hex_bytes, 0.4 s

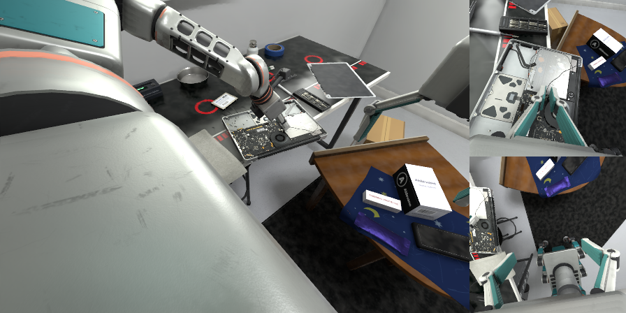R 275 259 192, 0 100 0, 61 0 -80, 144. L 173 468 526, 53 82 24, 41 0 -91, 11. Camera 513, 0 78 63, 100 0 0

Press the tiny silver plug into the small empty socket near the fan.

8008008008008008000027CC80D8027C695784BEC6
